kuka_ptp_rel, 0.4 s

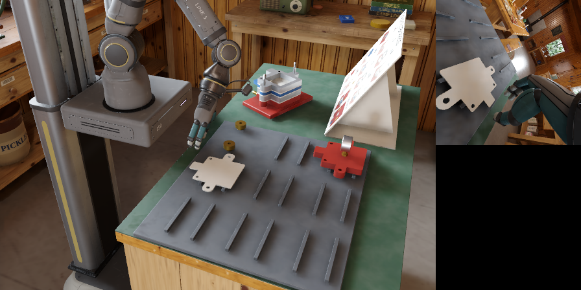R joints -16 12 -20 130 -43 57 110, 335 -122 85, -23 -1 -97, 3 -100 1, 38, tips 13 14 105, 18 64 106, 3 64 105. Torso joints 579. Base. Camera 712 -936 657, -31 78 -55, 93 37 -1

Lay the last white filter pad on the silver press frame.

PTP_REL {A1 1.31, A2 1.72, A3 -1.04, A4 -0.73, A5 -0.26, A6 -0.56, A7 -0.70}
GRIP(38.2)
